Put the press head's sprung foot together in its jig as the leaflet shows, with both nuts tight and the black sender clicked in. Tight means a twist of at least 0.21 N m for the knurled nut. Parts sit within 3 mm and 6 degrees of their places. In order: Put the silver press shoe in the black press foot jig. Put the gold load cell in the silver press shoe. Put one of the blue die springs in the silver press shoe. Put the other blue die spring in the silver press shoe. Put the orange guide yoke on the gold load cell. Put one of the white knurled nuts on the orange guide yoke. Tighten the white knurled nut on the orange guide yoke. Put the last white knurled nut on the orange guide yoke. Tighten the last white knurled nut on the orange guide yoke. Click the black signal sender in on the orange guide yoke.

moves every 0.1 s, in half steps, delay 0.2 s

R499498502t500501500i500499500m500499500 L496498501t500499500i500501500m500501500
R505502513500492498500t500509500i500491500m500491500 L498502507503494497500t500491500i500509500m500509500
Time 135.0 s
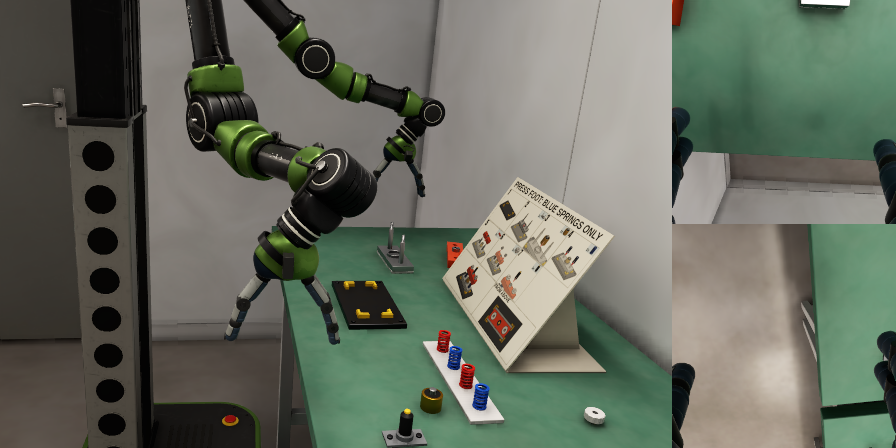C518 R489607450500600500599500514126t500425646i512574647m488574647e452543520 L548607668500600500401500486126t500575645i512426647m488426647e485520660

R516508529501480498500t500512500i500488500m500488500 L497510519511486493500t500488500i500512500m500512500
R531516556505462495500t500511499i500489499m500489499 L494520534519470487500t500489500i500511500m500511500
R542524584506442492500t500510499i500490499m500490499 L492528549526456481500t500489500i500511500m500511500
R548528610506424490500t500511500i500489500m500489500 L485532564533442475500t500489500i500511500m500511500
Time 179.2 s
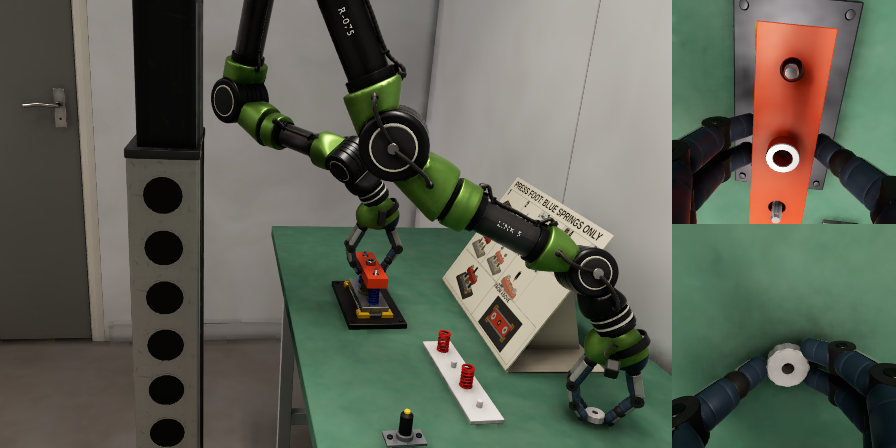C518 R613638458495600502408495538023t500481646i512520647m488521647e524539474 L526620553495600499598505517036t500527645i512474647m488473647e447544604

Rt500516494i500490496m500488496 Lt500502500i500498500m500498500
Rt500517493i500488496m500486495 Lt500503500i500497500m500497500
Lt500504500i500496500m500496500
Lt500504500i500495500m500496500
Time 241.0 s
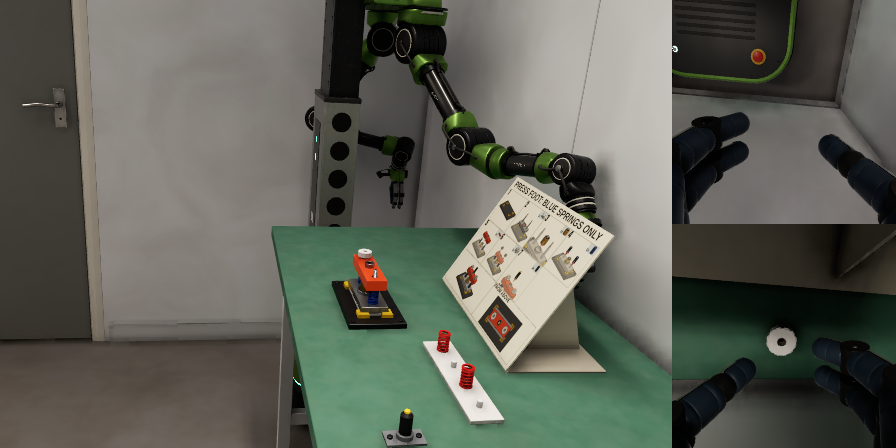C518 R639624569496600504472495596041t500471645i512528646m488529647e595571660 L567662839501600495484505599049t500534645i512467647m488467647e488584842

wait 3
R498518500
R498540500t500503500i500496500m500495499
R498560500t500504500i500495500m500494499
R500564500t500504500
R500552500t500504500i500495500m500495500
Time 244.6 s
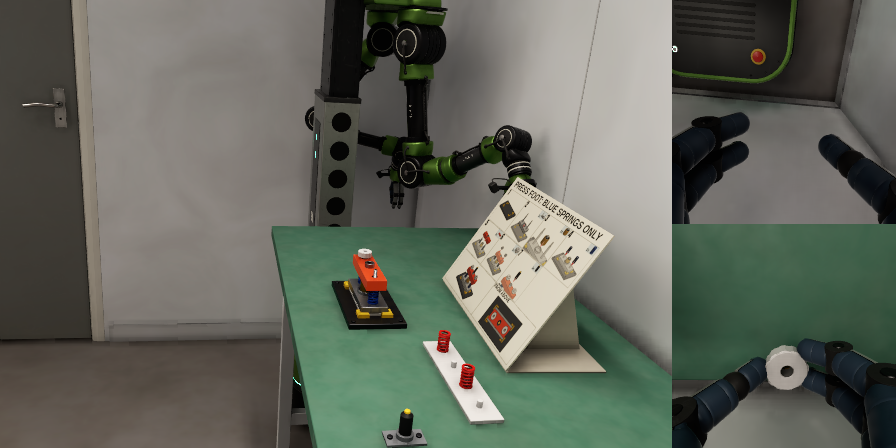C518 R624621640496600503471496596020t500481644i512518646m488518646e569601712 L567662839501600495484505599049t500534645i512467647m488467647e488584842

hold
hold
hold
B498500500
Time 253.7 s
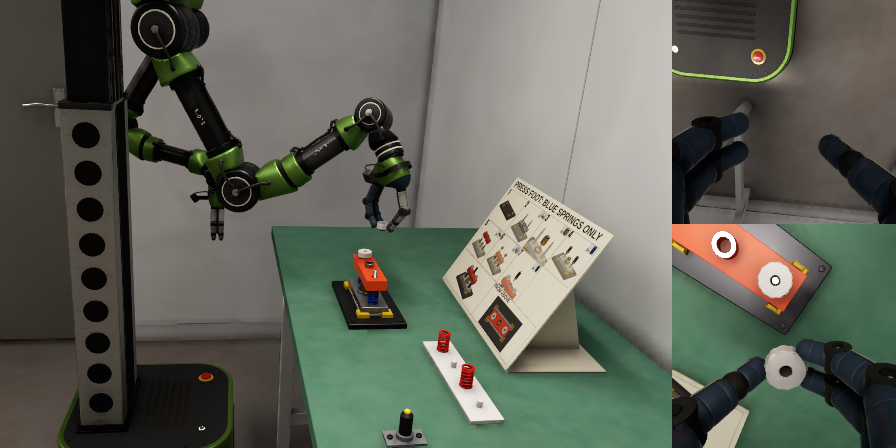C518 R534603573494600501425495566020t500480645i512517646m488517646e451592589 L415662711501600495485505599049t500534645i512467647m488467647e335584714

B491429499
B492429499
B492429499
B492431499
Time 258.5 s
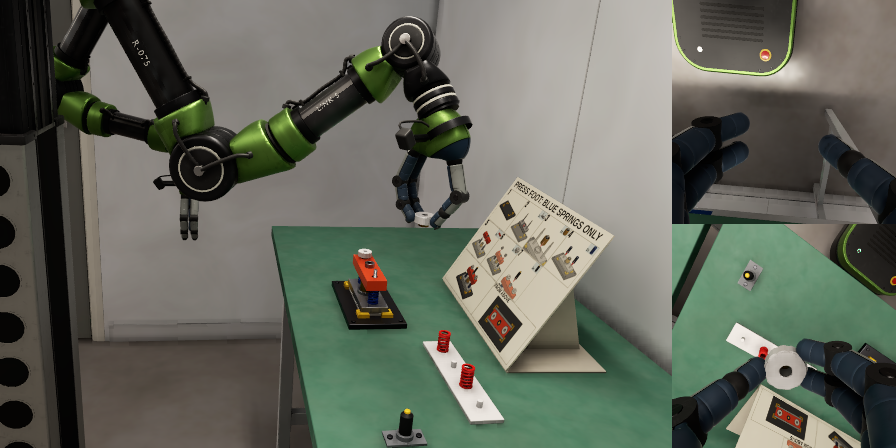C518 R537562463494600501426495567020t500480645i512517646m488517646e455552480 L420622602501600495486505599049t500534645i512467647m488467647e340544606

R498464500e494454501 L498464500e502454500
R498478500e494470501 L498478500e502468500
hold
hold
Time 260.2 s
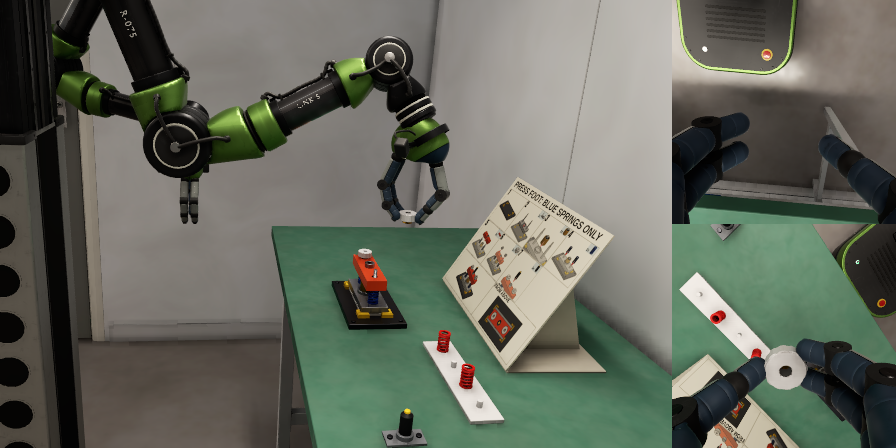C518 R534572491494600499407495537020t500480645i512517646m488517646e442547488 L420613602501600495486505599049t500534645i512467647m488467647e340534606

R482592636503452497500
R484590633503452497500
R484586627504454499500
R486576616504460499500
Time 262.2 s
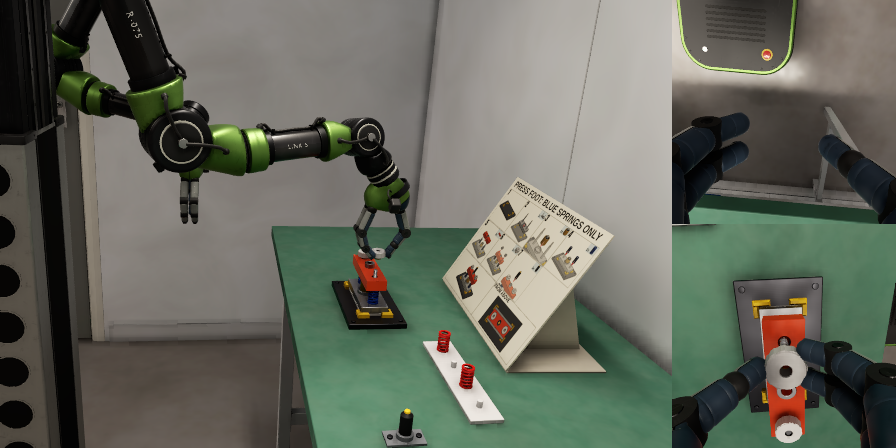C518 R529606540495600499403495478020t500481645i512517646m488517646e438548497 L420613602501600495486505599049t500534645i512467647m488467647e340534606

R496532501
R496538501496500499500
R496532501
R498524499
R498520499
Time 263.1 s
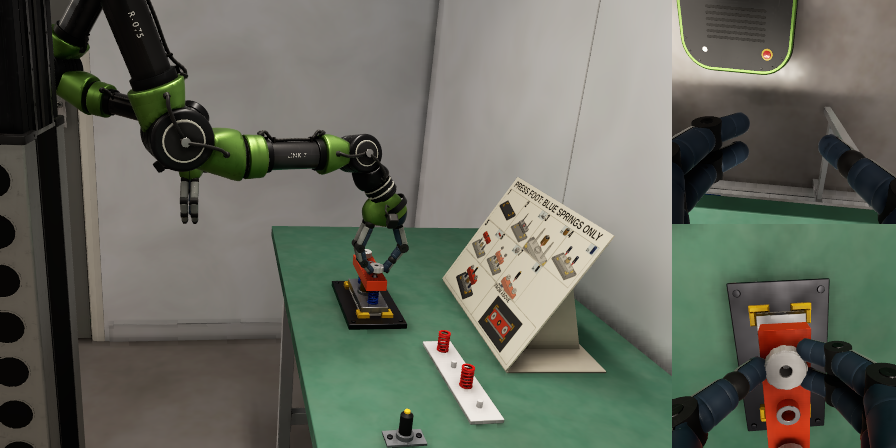C518 R529614540495600496403495478020t500481645i512518646m488517646e438547498 L420613602501600495486505599049t500534645i512467647m488467647e340534606

R498504499500596500500
R498504499500624500500
R497502497500640500500
R497502497498646500500
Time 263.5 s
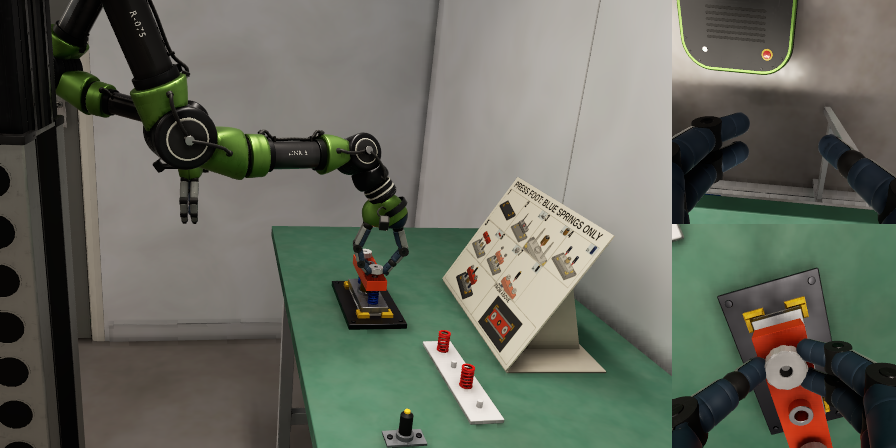C518 R528615540494600498400494508020t500481645i512518646m488517646e440546500 L420613602501600495486505599049t500534645i512467647m488467647e340534606

R498502499498646500500
R498502499498646500500
R498502499498646500500
R498502499498646500500
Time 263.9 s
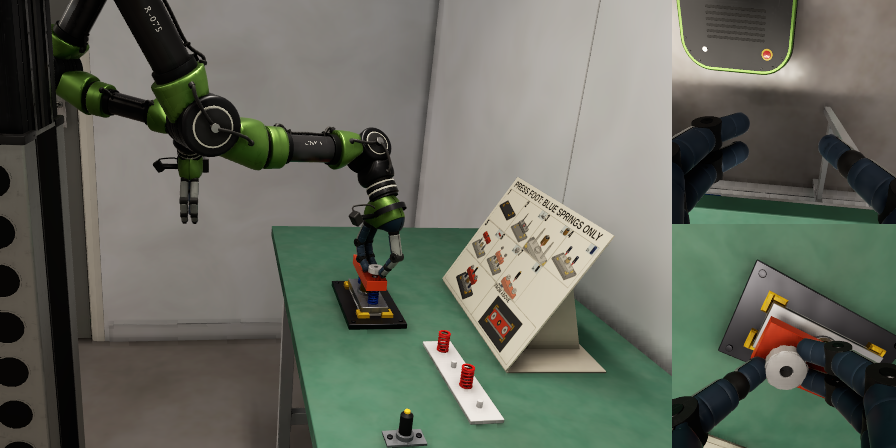C518 R528615540495600504441494581020t500481645i512518646m488517646e449541507 L420613602501600495486505599049t500534645i512467647m488467647e340534606

R498502499500646502500
R498502499500646502500
R498502499500646502500
R500502498500644502500
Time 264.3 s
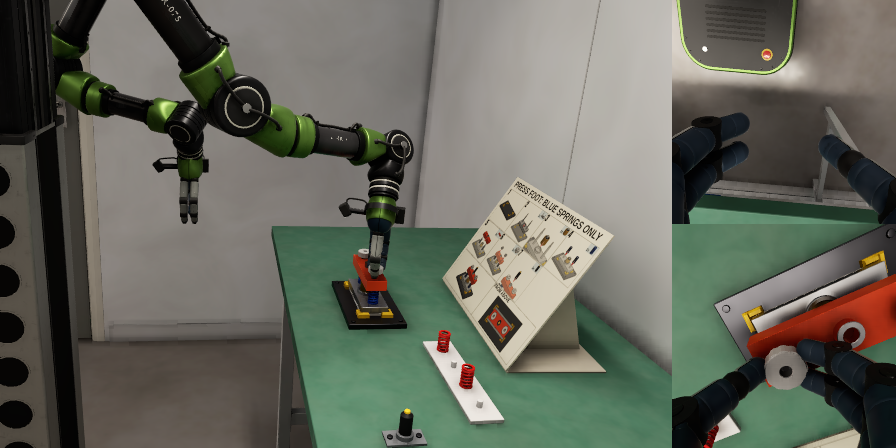C518 R528615540500600507525494597020t500481645i512517646m488517646e461533512 L419613602501600495486505599049t500534645i512467647m488467647e340534606

R500502498500644502500
R500502500502646501500
R500502500502646501500
R498502499502646501500
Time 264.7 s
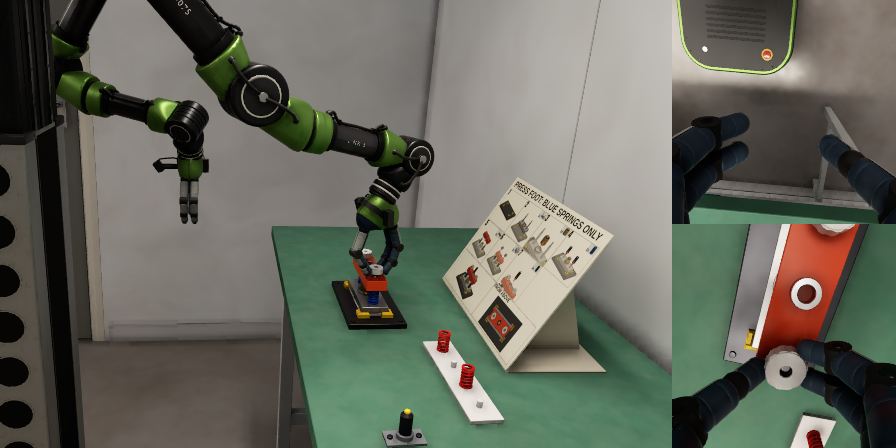C518 R528615540506600504590493542020t500481645i512517646m488517646e467529510 L419613602501600495486505599049t500534645i512467647m488467647e340534605

R500500498502646501500
R500500498504646501500
R500502498504646501500
R500502498504646499500
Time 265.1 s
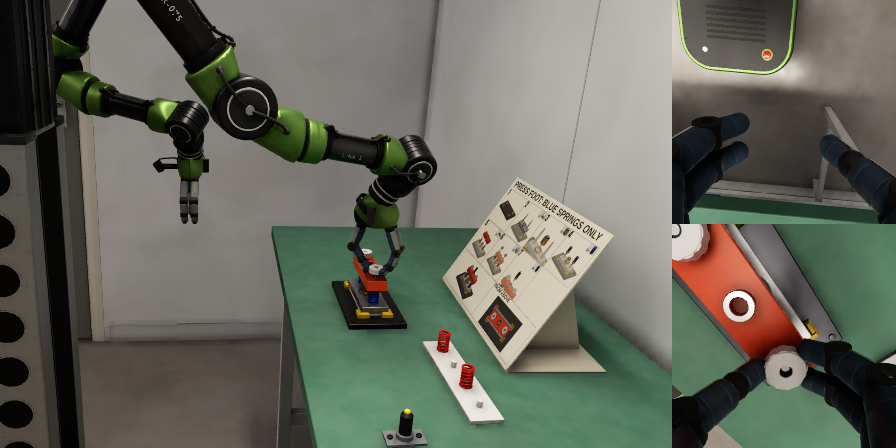C518 R528615540507600499590493457020t500481645i512517646m488517646e462535503 L420613602501600495485505599049t500534645i512467647m488467647e340534605

R500500498502646500500
R500500498502646500500
R500500498502644500500
R499502496501640498500t500512496i500490497m500491497
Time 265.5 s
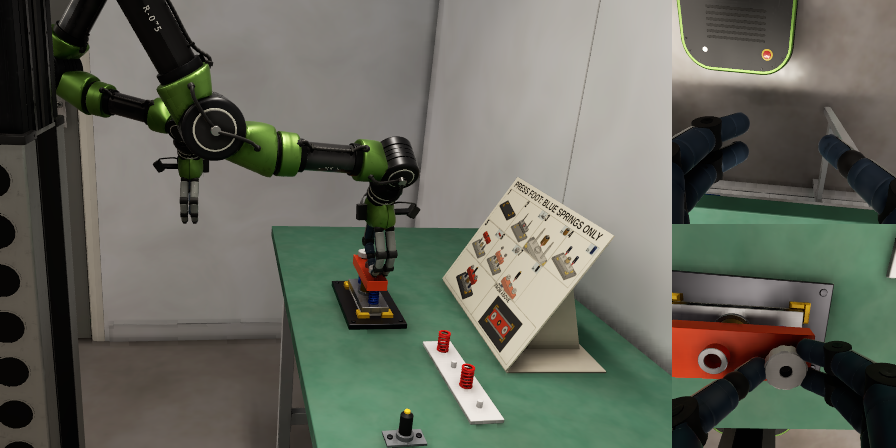C518 R528615540504600494523494403020t500481645i512517646m488517646e450543498 L420613602501600495485505599049t500534645i512467647m488467647e340534605

R497500497501624498500t500505499i500496499m500497499
R498500499501602498500t500499500i500501500m500501500
R498500499501566498500t500498500i500502500m500502500
Rt500497500i500503500m500503500
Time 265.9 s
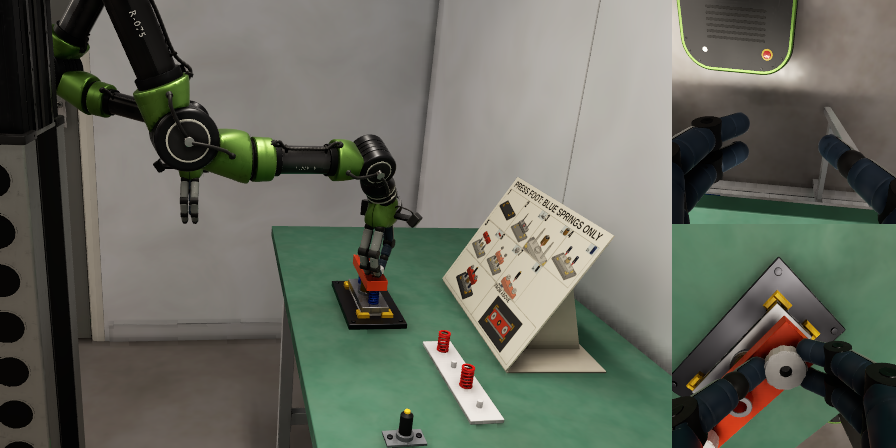C518 R529615540498600494443494418020t500480645i512517647m488517646e441547496 L420613602501600495486505599049t500534645i512467647m488467647e340534606

R498500499500512498500t500497500i500504500m500504500
Rt500493500i500508500m500507500
Ri500506500
Rt500497500
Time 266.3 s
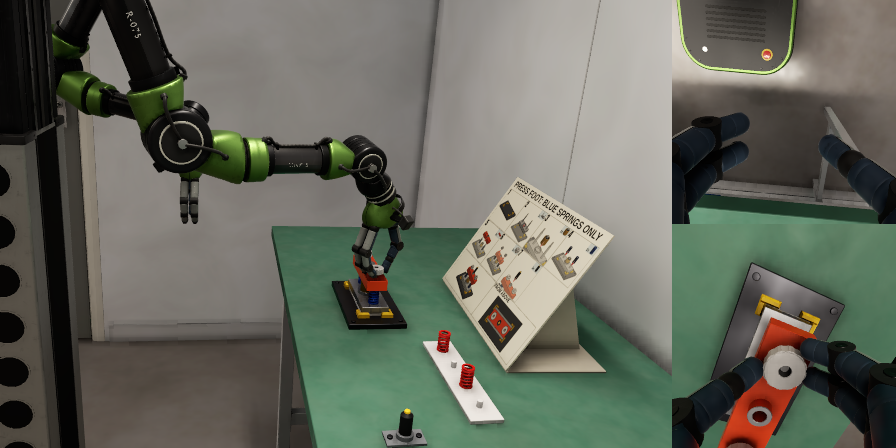C518 R528615540497600495422495438027t500476646i512521647m488520646e438547496 L420613602501600495486505599049t500534645i512467647m488467647e340534606

Rm500502500
Ri500501500
R498500499
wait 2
R498498499502470501500
R496498499503438503500
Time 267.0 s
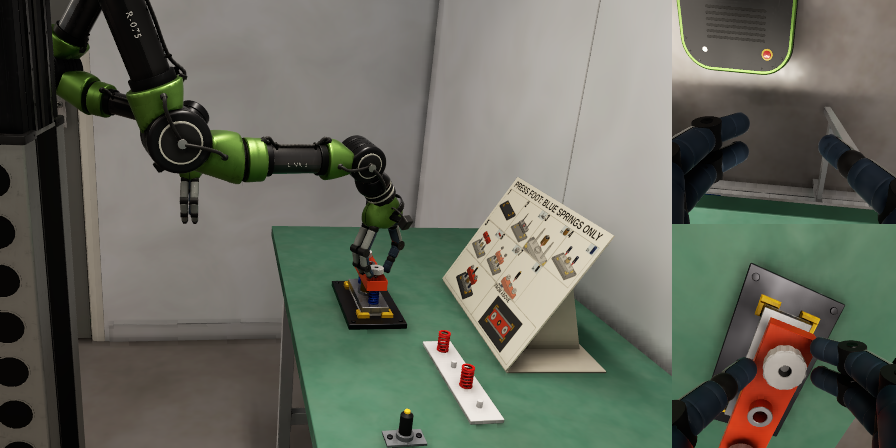C518 R528615540498600495421495438038t500472646i512527647m488526646e438548496 L420613602501600495486505599049t500534645i512467647m488467647e340534606

R498496499503400503500
R498496499502376501500
R498494500502362501500
R498494500502356501500
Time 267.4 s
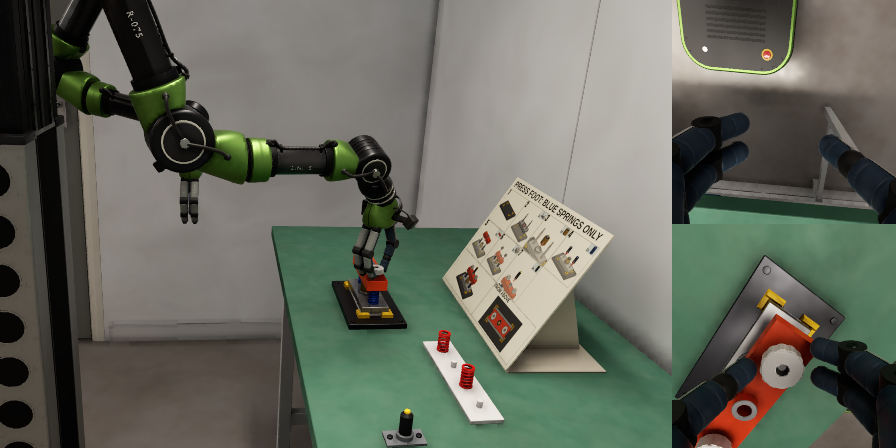C518 R528615540497600494444494417038t500472646i512527647m488526646e440547496 L420613602501600495486505599049t500534645i512467647m488467647e340534606

R498494500502356501500
R498496500500356502500
R496496499500356502500
R496496499500356502500
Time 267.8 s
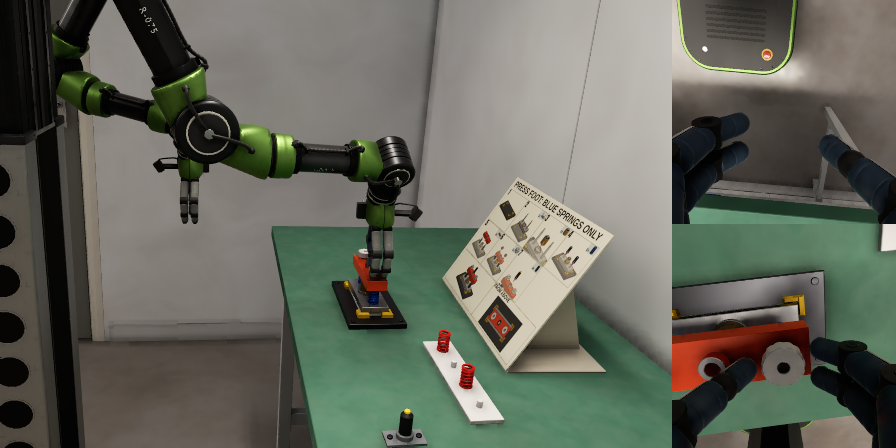C518 R528615540502600495526494404038t500472646i512527647m488527646e451542498 L420613602501600495486505599049t500534645i512467647m488467647e340534606

R497496497499356502500
R497496497498356500500
R497496497498354500500
R497498495498354500500
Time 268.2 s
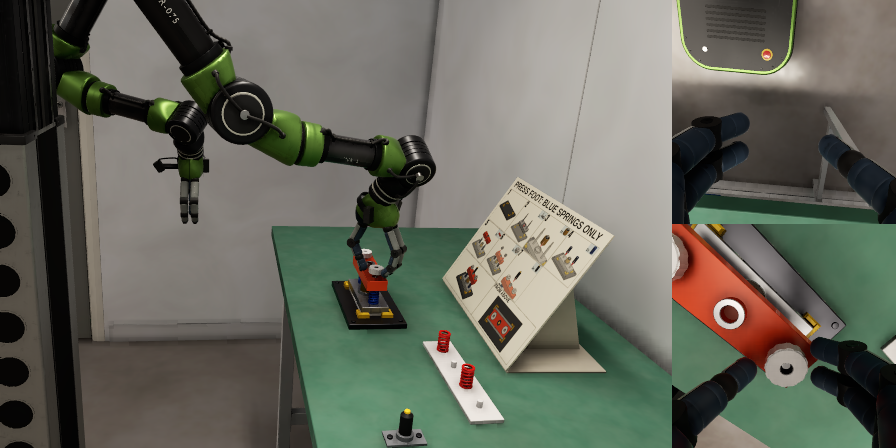C518 R528615540506600499591494459038t500472646i512527647m488527646e463534504 L420613602501600495486505599049t500534645i512467647m488467647e340534606

R497498495496356501500
R499498494496356499500
R499498496496356499500
R499498496496354499500
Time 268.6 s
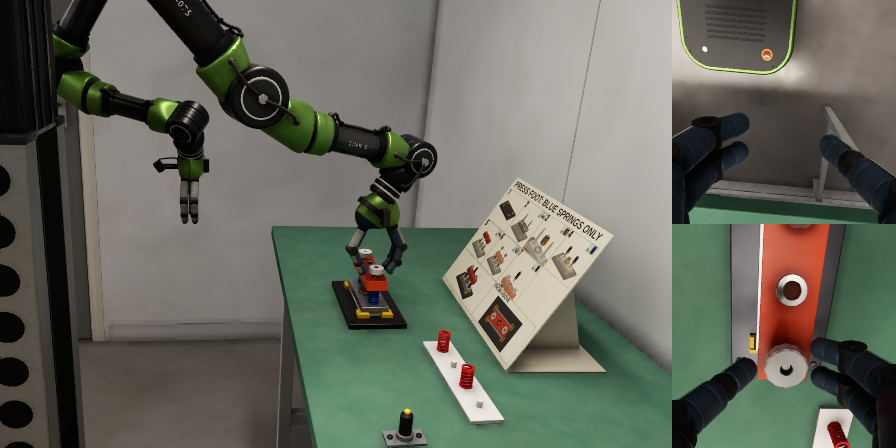C518 R528615540505600504589494545038t500472646i512527647m488527646e467530510 L420613602501600495486505599049t500534645i512467647m488467647e340534606

R501498496497354497500
R501498498497354497500
R501498498497356497500
R501498498497356497500
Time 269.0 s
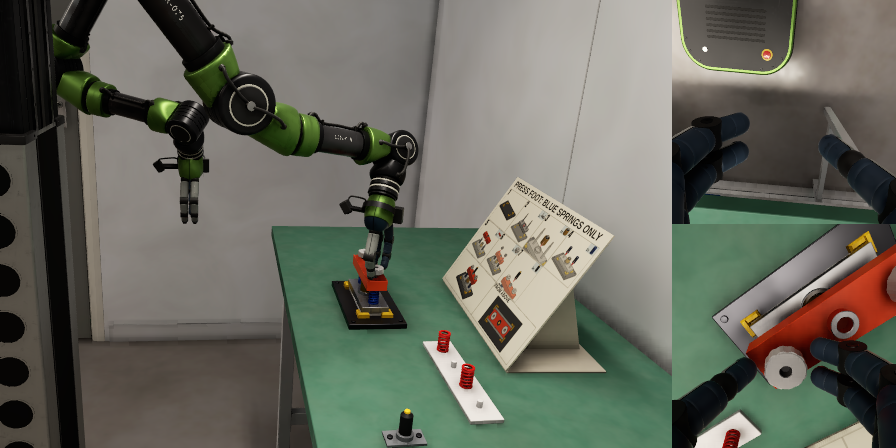C518 R528615540500600506522494597038t500472646i512527647m488527646e459534511 L420613602501600495486505599049t500534645i512467647m488467647e340534606

R501500498499356496500
R502500500499354496500
R502500500501354496500
R502500500501358496500t500504500i500495500m500496500
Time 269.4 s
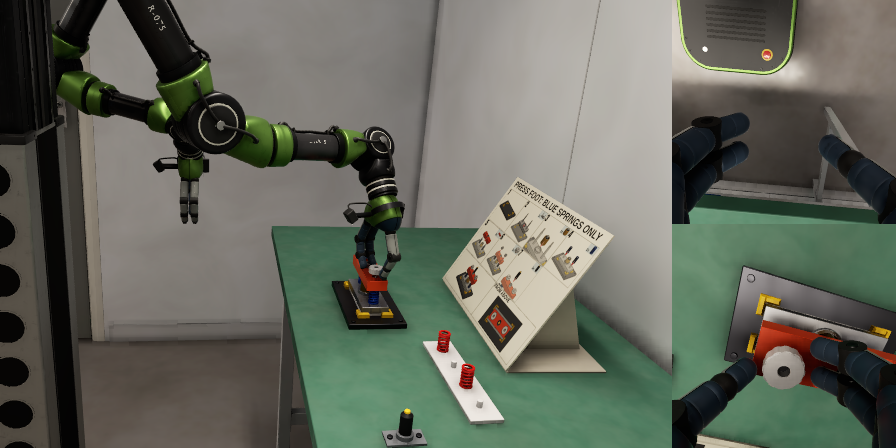C518 R528615540495600504439494579038t500472646i512527647m488527646e448542506 L420613602501600495486505599049t500534645i512467647m488467647e340534606

R502498500501376496500t500505500
R502498500503400495500t500505500i500495500m500496500
R502498500503436495500t500505500i500494500m500496500
Rt500505500i500495500m500496500
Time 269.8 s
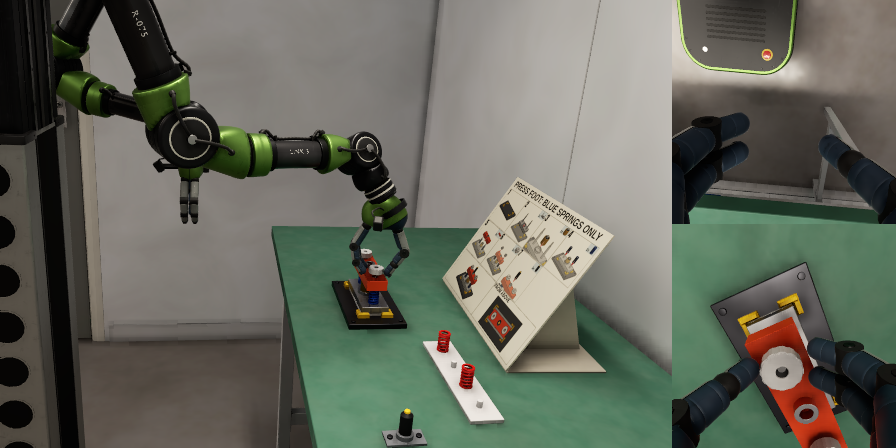C518 R528615540493600499400494505033t500475646i512524647m488524646e439547499 L420613602501600495486505599049t500534645i512467647m488467647e340534605

Rt500505500i500494500m500496500
Rt500500499i500494500m500496500
Rt500502499i500499499m500499500
R498498499500506500500t500508498i500495498m500496499
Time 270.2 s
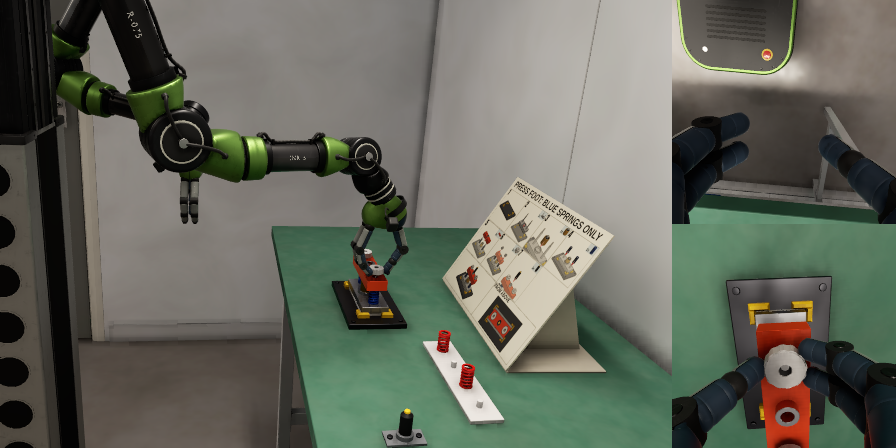C518 R529615540496600499403496477023t500479646i512518647m488520646e438547497 L420613602501600495486505599049t500534645i512467647m488467647e340534605

R500500498500530500500t500515495i500491496m500492497
R498500499500560500500t500518493i500488495m500489496
R495500497500596502500m500489496
R495498497500622500500i500488496m500489496
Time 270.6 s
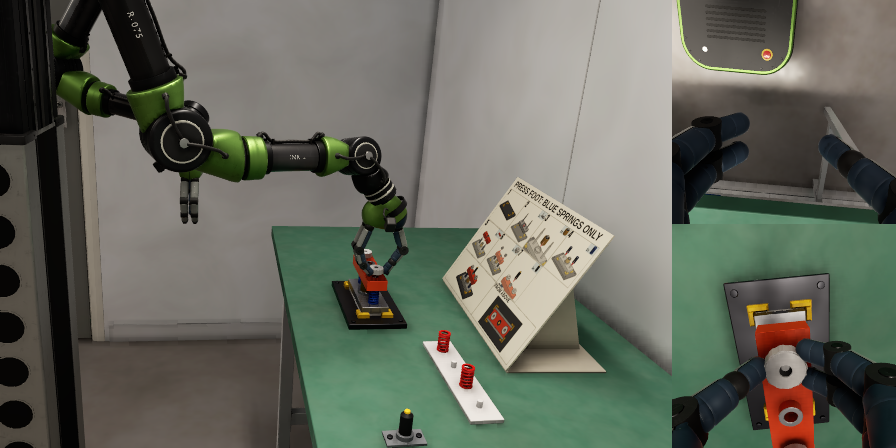C518 R529615540495600500400495493019t500481645i512517646m488518646e438547498 L420613602501600495486505599049t500534645i512467647m488467647e340534606

R497498497500638500500
R497498497498644499500
R496498499498646500500
R496498499498646500500
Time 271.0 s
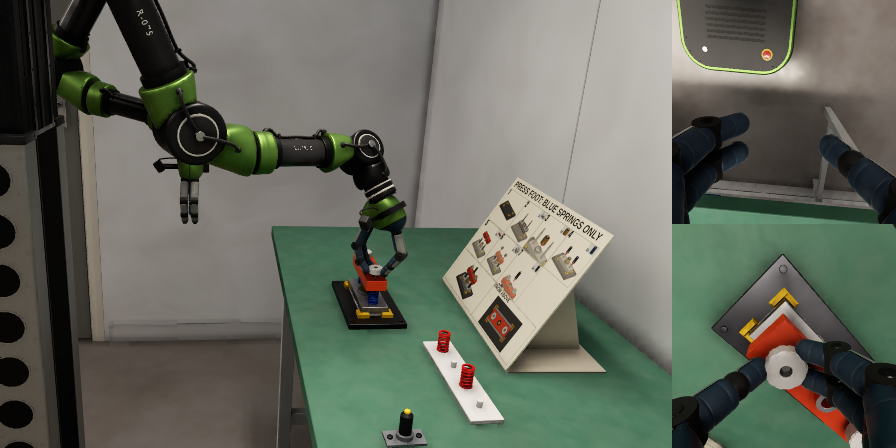C518 R528615540496600504418494557019t500481645i512517646m488518646e442545502 L420613602501600495486505599049t500534645i512467647m488467647e340534606

R496498499498646500500
R496498499499644502500
R496498499500644502500
R496498501500644502500
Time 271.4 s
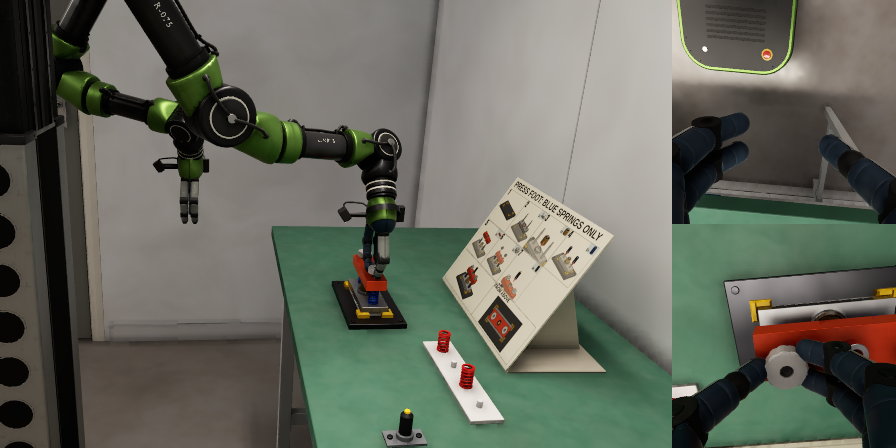C518 R528615539501600506493494600019t500482645i512517646m488518646e453539509 L420613602501600495486505599049t500534645i512467647m488467647e340534606

R496498501500644502500
R498498500500644502500
R498498500502646501500
R498498500502646501500
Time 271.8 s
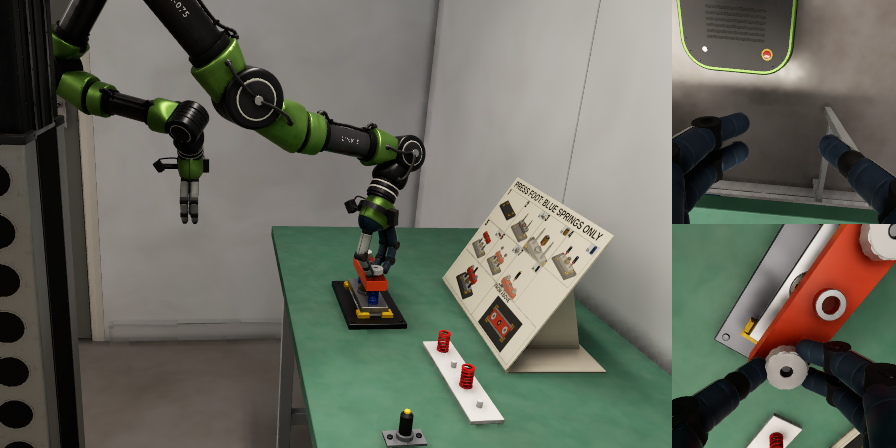C518 R528615540506600503579494561019t500482645i512517646m488518646e466530512 L420613602501600495486505599049t500534645i512467647m488467647e340534606

R498498500504646501500
R500498500504644501500
R500498500504644501500
R500498500504646501500
